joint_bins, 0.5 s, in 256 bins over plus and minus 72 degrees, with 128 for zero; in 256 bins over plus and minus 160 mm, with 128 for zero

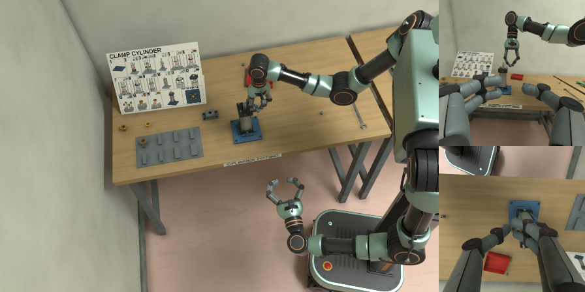R joints 27 -1 82 -1 -109 -26, 554 -232 1061, 0 0 -100, 90 44 0, 2, tips 0 -11 145, 12 8 147, -12 8 146. L joints -11 11 84 114 -73 -20, 422 94 1081, 37 -92 11, -93 -37 0, 29, tips 0 24 129, 12 -23 131, -12 -23 131. Torso joints 943. Base. Camera 395 754 2317, 19 -52 -84, -97 -21 -9

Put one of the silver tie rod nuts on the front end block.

146 123 101 124 137 146 0 128 128 128 128 128 128 128 128 128 128 128 128 128 128 128 59 128 128 128 128 128 128 128 128 128 128 128 128 128
